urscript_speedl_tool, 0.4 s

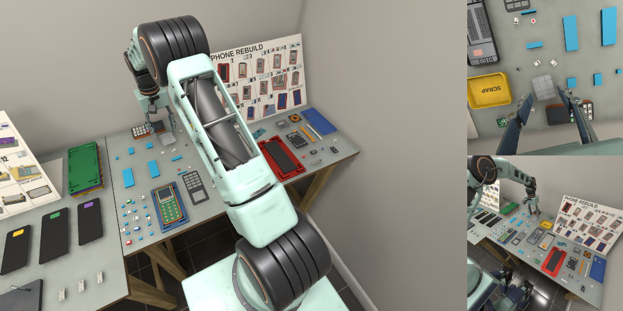R -273 606 606, 0 100 0, -86 0 -52, 62. Base. Camera 660, 0 79 62, 100 0 0

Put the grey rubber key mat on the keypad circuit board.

speedl(in_tool([-0.016, -0.005, 0.055, 0.00, 0.00, -0.01]), a=5)
rq_move(140)
set_base([0.000, 0.000, 0.000])
